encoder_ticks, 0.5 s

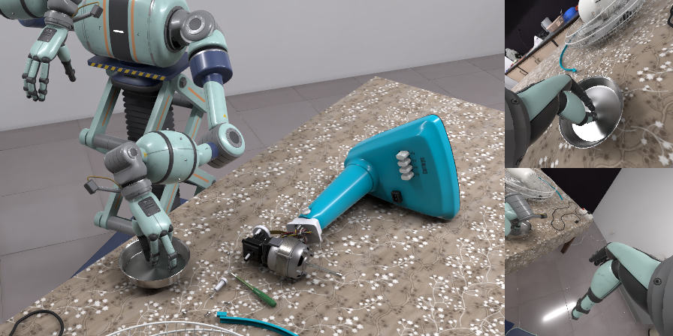R joints 110 13 -79 110 -104 102 -86, 450 52 282, 0 0 -100, 100 0 0, 96, tips 15 -12 123, 21 106 124, 4 106 125, -13 107 122. L joints 47 32 -28 82 7 -105 73, 635 408 29, 1 1 -100, -41 -91 -1, 22, tips 18 -38 124, 21 -55 125, 5 -96 125, -10 -43 56. Torso joints 280. Camera 1455 1002 877, -77 -34 -53, -41 91 1
3299,2192,1146,3302,861,3208,1074,96,15,-12,123,21,106,124,4,106,125,-13,107,122,2581,2414,1731,2985,2123,850,2882,22,18,-38,124,21,-55,125,5,-96,125,-10,-43,56,280

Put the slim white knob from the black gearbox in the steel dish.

3299,2191,1146,3301,861,3208,1074,96,15,-12,123,21,106,124,4,106,125,-13,107,122,2629,2439,1754,2996,2142,808,2832,6,14,-31,124,16,-62,125,6,-43,79,-10,-40,66,280
